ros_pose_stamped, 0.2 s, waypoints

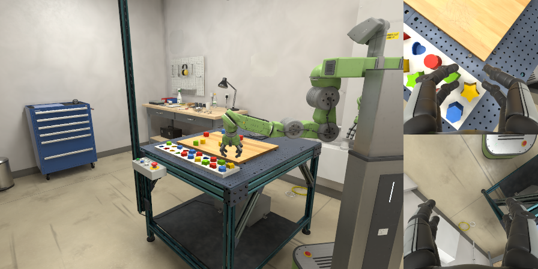R 450 -364 90, 0 0 -100, 0 100 0, 126, tips 18 -74 147, 18 74 147, -18 74 147, -18 -74 147. L 229 606 91, 46 -14 -88, -30 -95 -1, 45, tips 18 31 147, 18 -30 147, -18 -31 146, -18 30 146. Base. Camera -969 904 523, 96 -11 -25, -11 -99 -1
right_pose: {position: {x: 0.4504, y: -0.3637, z: 0.0896}, orientation: {x: 0.000, y: -1.000, z: 0.001, w: 0.001}}
right_gripper: {position: 0.1261}
right_thumb: {thumb_x: 0.0184, thumb_y: -0.0738, thumb_z: 0.1467}
right_index: {index_x: 0.0184, index_y: 0.0737, index_z: 0.1467}
right_middle: {middle_x: -0.0184, middle_y: 0.0737, middle_z: 0.1467}
right_ring: {ring_x: -0.0184, ring_y: -0.0737, ring_z: 0.1467}
left_pose: {position: {x: 0.2293, y: 0.6064, z: 0.0910}, orientation: {x: 0.958, y: -0.149, z: 0.243, w: 0.035}}
left_gripper: {position: 0.0449}
left_thumb: {thumb_x: 0.0183, thumb_y: 0.0306, thumb_z: 0.1468}
left_index: {index_x: 0.0184, index_y: -0.0303, index_z: 0.1468}
left_middle: {middle_x: -0.0184, middle_y: -0.0307, middle_z: 0.1462}
left_ring: {ring_x: -0.0184, ring_y: 0.0305, ring_z: 0.1462}
base: {forward: 0.0000, left: 0.0000, turn_left: 0.000}

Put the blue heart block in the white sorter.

right_pose: {position: {x: 0.4507, y: -0.3638, z: 0.0894}, orientation: {x: 0.000, y: -1.000, z: 0.000, w: 0.000}}
left_pose: {position: {x: 0.2775, y: 0.5895, z: 0.0975}, orientation: {x: 0.961, y: -0.158, z: 0.222, w: 0.036}}
left_gripper: {position: 0.0446}
left_thumb: {thumb_x: 0.0183, thumb_y: 0.0307, thumb_z: 0.1468}
left_index: {index_x: 0.0184, index_y: -0.0304, index_z: 0.1468}
left_middle: {middle_x: -0.0184, middle_y: -0.0306, middle_z: 0.1463}
left_ring: {ring_x: -0.0184, ring_y: 0.0311, ring_z: 0.1461}
base: {forward: 0.0001, left: -0.0001, turn_left: 0.000}
